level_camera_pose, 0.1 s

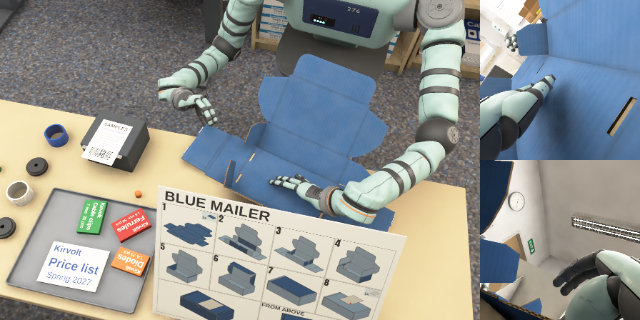R -59 902 686, 49 27 -83, 18 -96 -20, 45, tips 13 10 105, 18 68 106, 4 68 106. L 162 957 490, -13 99 3, 77 12 -62, 25, tips 47 -88 62, 23 -121 81, 4 -129 85. Base. Camera 1717, 1 84 54, 100 -2 0
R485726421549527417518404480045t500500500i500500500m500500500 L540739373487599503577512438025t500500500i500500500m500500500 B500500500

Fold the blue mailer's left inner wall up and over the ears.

R486722421548534419526407476045 L541742372492600500577507437010i500501501m502522518
